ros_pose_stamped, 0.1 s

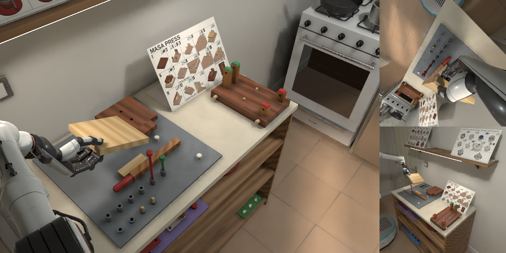R 566 -297 284, 5 -99 -16, -7 16 -99, 19, tips 23 60 173, 30 99 177, 6 101 177, -18 101 173, -38 122 156. Base. Camera -136 2 1070, 50 -50 -71, -70 -72 1
pose: {position: {x: 0.5658, y: -0.2969, z: 0.2839}, orientation: {x: 0.043, y: -0.761, z: 0.648, w: 0.002}}
gripper: {position: 0.0188}
thumb: {thumb_x: 0.0234, thumb_y: 0.0595, thumb_z: 0.1725}
index: {index_x: 0.0299, index_y: 0.0988, index_z: 0.1774}
middle: {middle_x: 0.0060, middle_y: 0.1005, middle_z: 0.1773}
ring: {ring_x: -0.0178, ring_y: 0.1012, ring_z: 0.1728}
little: {little_x: -0.0383, little_y: 0.1216, little_z: 0.1565}
base: {forward: 0.0000, left: 0.0000, turn_left: 0.000}

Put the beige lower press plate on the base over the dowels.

pose: {position: {x: 0.5662, y: -0.2952, z: 0.2856}, orientation: {x: 0.040, y: -0.757, z: 0.652, w: -0.002}}
gripper: {position: 0.0036}
thumb: {thumb_x: 0.0293, thumb_y: 0.0816, thumb_z: 0.1621}
index: {index_x: 0.0292, index_y: 0.0874, index_z: 0.1750}
middle: {middle_x: 0.0061, middle_y: 0.0929, middle_z: 0.1753}
ring: {ring_x: -0.0177, ring_y: 0.0990, ring_z: 0.1725}
little: {little_x: -0.0390, little_y: 0.1260, little_z: 0.1553}
base: {forward: 0.0000, left: -0.0035, turn_left: 0.000}
